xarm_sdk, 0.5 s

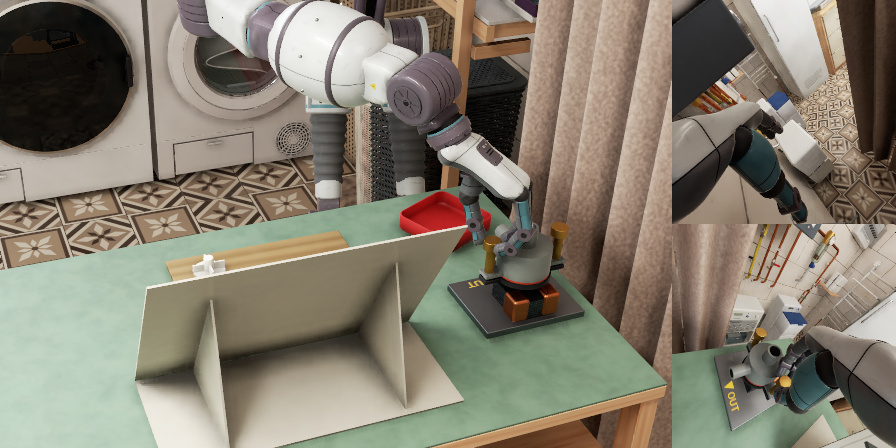R 878 44 138, 1 0 -100, 57 82 0, 16, tips 23 41 152, 34 77 153, 8 78 154. L 572 775 200, 0 0 -100, -100 0 0, 119, tips 21 13 152, 30 -130 154, 6 -130 154. Camera 2231 -367 1035, -84 11 -53, 12 99 2
right.set_servo_cartesian([877.9, 43.6, 138.0, 179.9, 0.4, 145.5])
right.set_gripper_position(116)
right.move_thumb(23.0, 40.9, 152.4)
right.move_index(33.7, 76.8, 153.2)
right.move_middle(8.4, 78.2, 153.8)
left.set_servo_cartesian([572.0, 775.1, 199.7, -180.0, 0.0, -90.0])
left.set_gripper_position(850)
left.move_thumb(21.4, 13.5, 151.9)
left.move_index(30.0, -129.6, 153.6)
left.move_middle(5.8, -130.1, 154.5)

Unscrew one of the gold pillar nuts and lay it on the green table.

right.set_servo_cartesian([878.8, 45.6, 143.0, 179.9, -0.1, 124.5])
right.set_gripper_position(120)
right.move_thumb(23.9, 40.8, 152.4)
right.move_index(33.7, 77.8, 153.2)
right.move_middle(8.6, 79.6, 153.9)
left.set_servo_cartesian([571.8, 776.0, 199.0, -180.0, 0.0, -90.0])
